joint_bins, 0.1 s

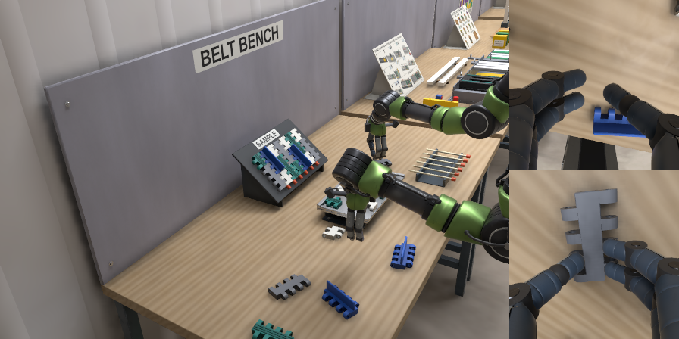R joints 18 21 70 -18 -55 -152, 622 -426 869, 0 -1 -100, -76 65 0, 16, tips 0 -17 145, 12 16 146, -12 16 146. L joints 0 -5 111 40 -95 110, 442 149 924, 0 -1 -100, 20 -98 1, 16, tips 0 17 145, 12 -16 147, -12 -16 146. Torso joints 719. Base. Camera 36 1111 1641, 54 -71 -45, -82 -57 -8

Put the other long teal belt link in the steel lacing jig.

128 128 125 127 130 129 30 128 130 128 128 127 128 128 127 128 142 133 123 130 119 116 32 128 128 128 128 128 128 128 128 128 128 128 128 128
